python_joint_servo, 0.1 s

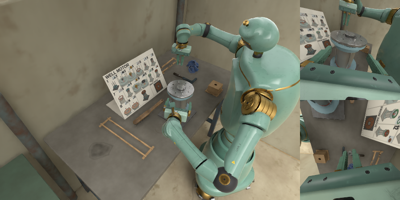R joints 96 46 -70 113 -137 138 -65, 448 -204 233, -1 -1 -100, 99 -15 0, 15. L joints 36 58 -36 116 153 -62 121, 407 119 199, -3 -99 -14, -100 4 0, 108. Torso joints 281. Base. Camera 374 871 952, 18 -69 -70, -97 -24 -1
right.servo_j([1.675, 0.797, -1.215, 1.978, -2.397, 2.401, -1.140])
right.gripper.move(0.015)
left.servo_j([0.624, 1.008, -0.636, 2.026, 2.662, -1.074, 2.120])
left.gripper.move(0.108)
torso.move(0.281)
base.move(0.000, 0.000, 0.000)

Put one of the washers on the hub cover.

right.servo_j([1.755, 0.672, -1.238, 1.974, -2.333, 2.400, -1.060])
right.gripper.move(0.013)
left.servo_j([0.624, 1.010, -0.635, 2.030, 2.661, -1.072, 2.121])
